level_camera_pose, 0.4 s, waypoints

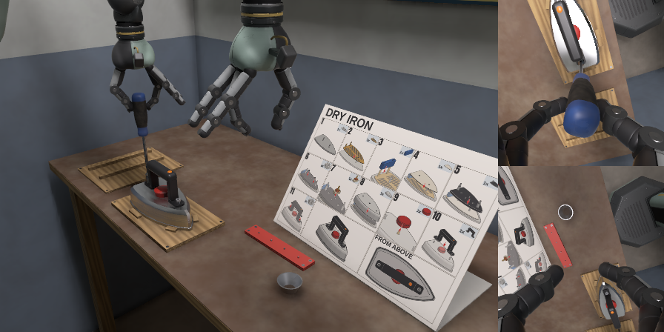R 18 218 619, 0 100 0, -91 0 -43, 36, tips 0 -28 145, 23 102 130, 0 26 146, -23 102 129. L -256 283 935, 0 100 0, -95 0 -30, 23, tips 0 21 144, 23 -94 136, 0 -19 146, -23 -95 136. Base. Camera 550, 0 43 90, 100 1 0
R504555405500600500409500457036t500500500i500500500m500500500r500500500 L436571484500600500405500470023t500500500i500500500m500500500r500500500 B500500500

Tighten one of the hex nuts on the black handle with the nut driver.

R505555405500600500409500458036t500499500i500501500r500501499 L436571484500600500417500555008t500472486i500507505m500540477r500509505
